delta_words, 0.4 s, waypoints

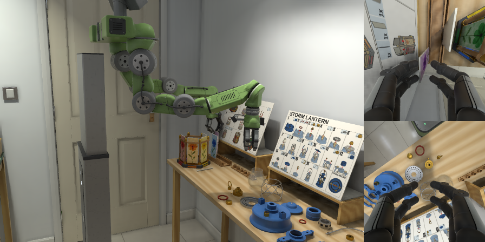R 312 380 1312, 0 100 3, 11 -3 99, 24, tips 19 -20 146, 18 20 146, -18 20 146, -18 -20 146. L 224 456 1929, 13 99 6, -91 14 -38, 24, tips 19 20 146, 18 -20 146, -18 -20 146, -18 19 146. Base. Camera 1431, 0 20 98, 100 -2 0

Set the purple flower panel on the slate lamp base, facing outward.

R right 0 open 1t500500500i500500500m500501500r500500500 L right 1 down 6 near 1 tipaway 0t500500500i500499500m500500500r500501499 B500500500
